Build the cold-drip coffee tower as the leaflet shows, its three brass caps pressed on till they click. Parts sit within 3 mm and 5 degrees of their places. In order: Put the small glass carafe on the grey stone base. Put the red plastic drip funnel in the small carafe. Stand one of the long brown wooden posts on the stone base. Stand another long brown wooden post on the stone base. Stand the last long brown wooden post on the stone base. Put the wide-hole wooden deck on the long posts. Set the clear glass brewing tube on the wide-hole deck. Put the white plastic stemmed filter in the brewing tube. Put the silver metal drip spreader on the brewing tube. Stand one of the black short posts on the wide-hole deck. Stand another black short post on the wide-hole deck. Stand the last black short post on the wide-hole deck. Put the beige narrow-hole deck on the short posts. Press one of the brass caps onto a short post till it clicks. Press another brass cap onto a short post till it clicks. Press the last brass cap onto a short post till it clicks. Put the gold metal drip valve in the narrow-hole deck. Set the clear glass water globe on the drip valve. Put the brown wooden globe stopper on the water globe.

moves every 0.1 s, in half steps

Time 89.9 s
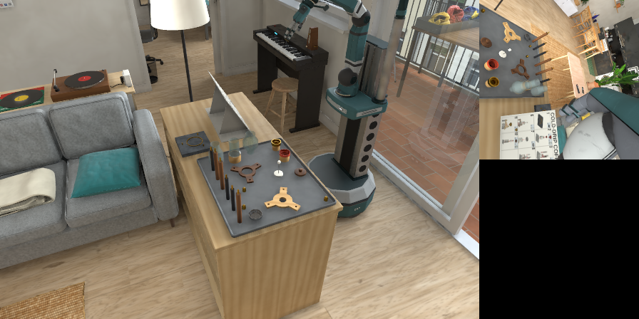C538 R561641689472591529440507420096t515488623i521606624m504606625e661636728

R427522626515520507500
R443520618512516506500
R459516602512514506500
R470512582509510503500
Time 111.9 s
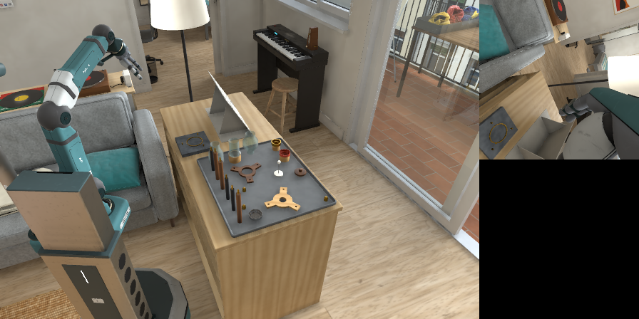C538 R390646587551586504472512595096t515488623i521606624m504606625e345636485

B500501415
B500501413
B500501411
B500501411
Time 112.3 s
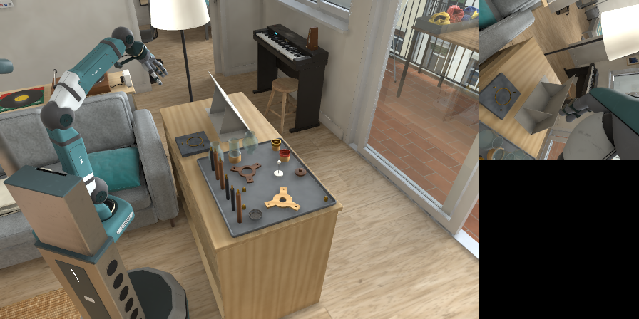C538 R417646572551586491496512599096t515488623i521606624m504606625e348636484

B500501411
B500501411
R502500499 B501501413
B501501414
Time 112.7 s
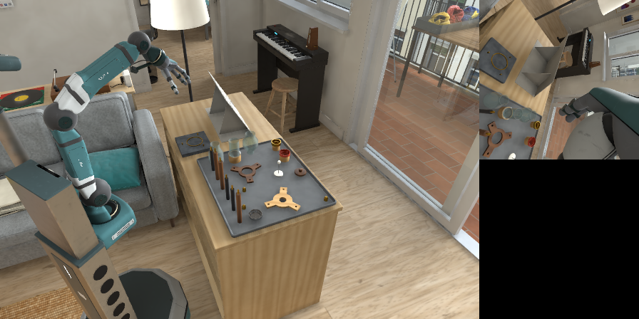C538 R440646550547586479521512597096t515488623i521606624m504606625e351636483

B501502417
B500502420
B500502423
R500500500 B501502428
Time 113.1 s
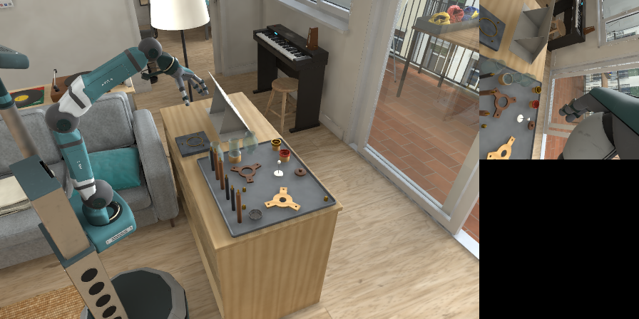C538 R455646526541586468543512589096t515488623i521606624m504606625e353636481

B501502433
B501502436
B501502441
B501502449
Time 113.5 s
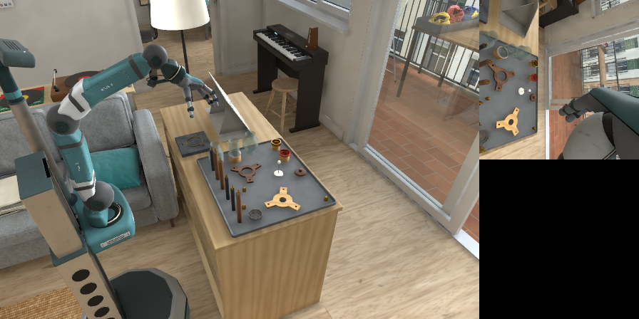C538 R463646504534586461559512580096t515488623i521606624m504606625e354636479

B501502455
R498500501 B501502461
B501502468
B501502475
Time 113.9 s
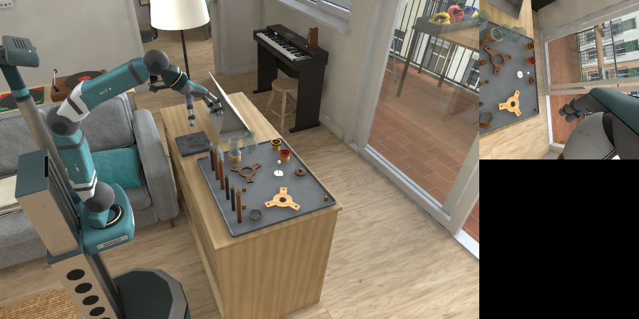C538 R466646490530586458568512572096t515488623i521606624m504606625e355636477

B501502483
R501500502 B500502490
hold
hold
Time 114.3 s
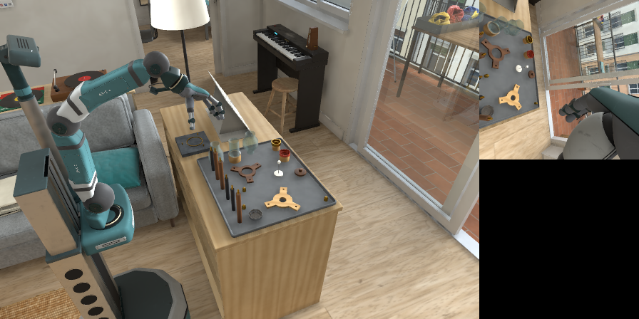C538 R467646486528586457570512570096t515488623i521606624m504606625e355636477

hold
hold
hold
B500500500
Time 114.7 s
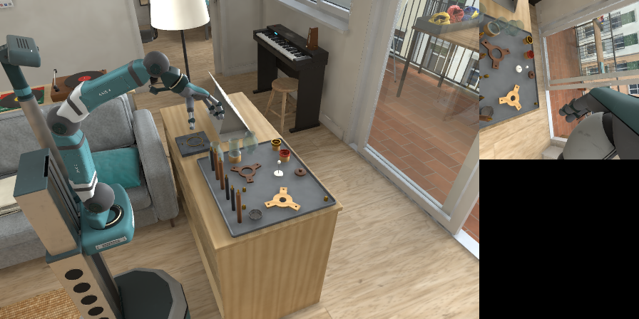C538 R467646487528586457570512570096t515488623i521606624m504606625e355636477

B505500507
B514500522
B525501538
R505502504 B535501548
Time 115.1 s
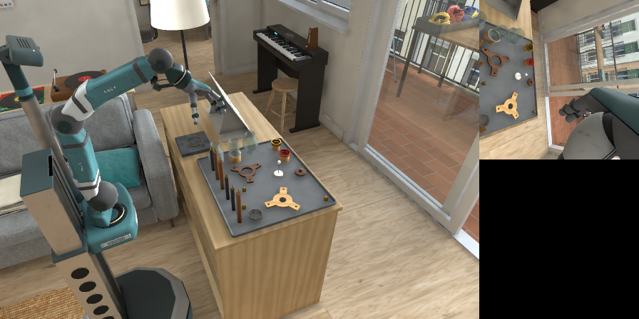C538 R470646498531586459565512575096t515488623i521606624m504606625e360636480

B542501555
R502500503 B544502561
R500500503 B542502563
B537501555
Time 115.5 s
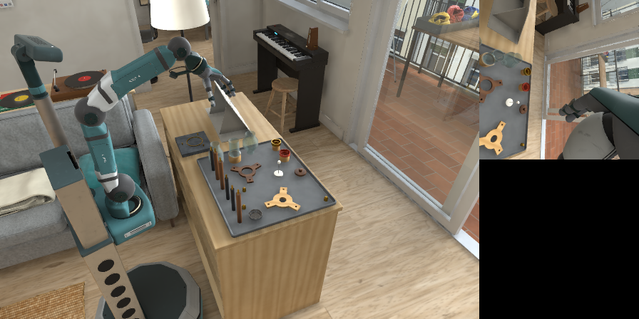C538 R479646529538586466550512586096t515488623i521606624m504606625e373636491

B529500541
B518500526
R498498497
R497498495
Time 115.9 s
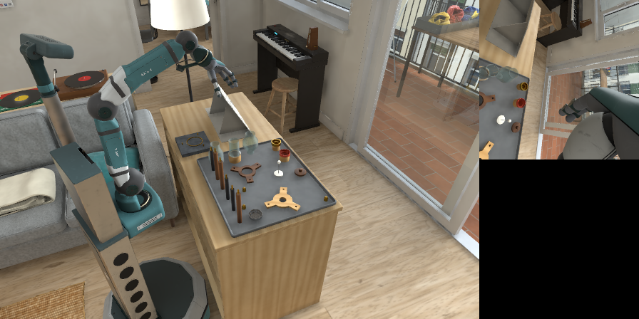C538 R481646544541586468543512589096t515488623i521606624m504606625e379636498

hold
hold
hold
hold
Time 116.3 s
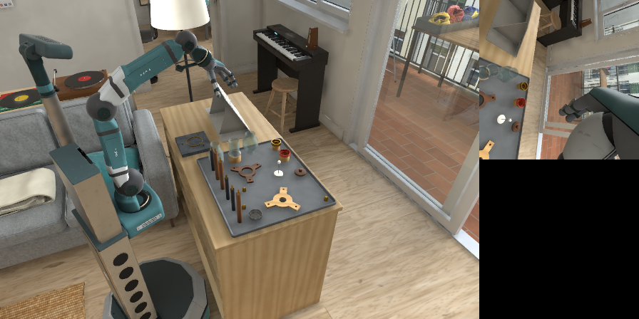C538 R481646543541586469543512589096t515488623i521606624m504606625e379636497

hold
hold
hold
hold
R501502502
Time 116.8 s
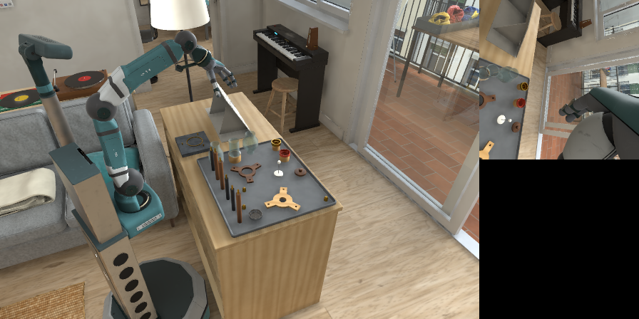C538 R481646543541586469543512590096t515488623i521606624m504606625e379636497

R503518518504502502500
R507552551513508508500
R505596594520514515500
R493638629528518522500
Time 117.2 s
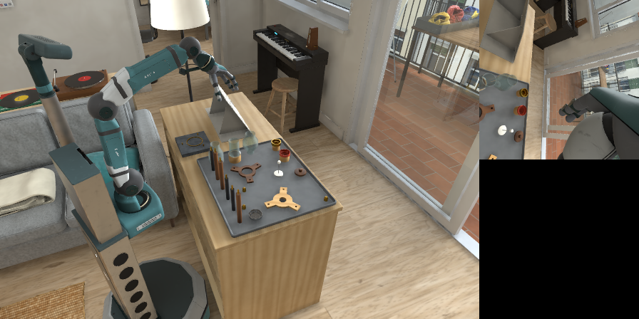C538 R482656553534590474547508588096t515488623i521606624m504606625e381636498

R469668651532522529500
R442682655533524530500
R420680641532524532500
R411658613527522528500
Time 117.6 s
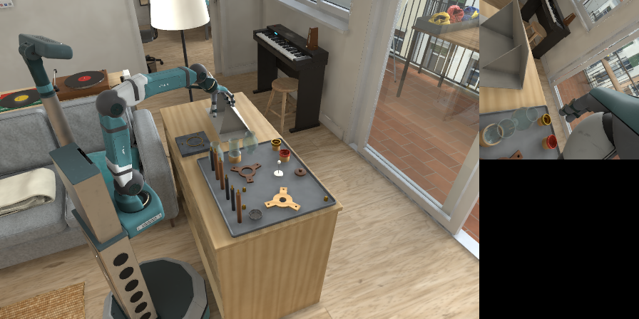C538 R472692582512599490560501580096t515488623i521606624m504606625e386636503

R421620579520516522500
R444572546513510515500
R472530522
R489506508
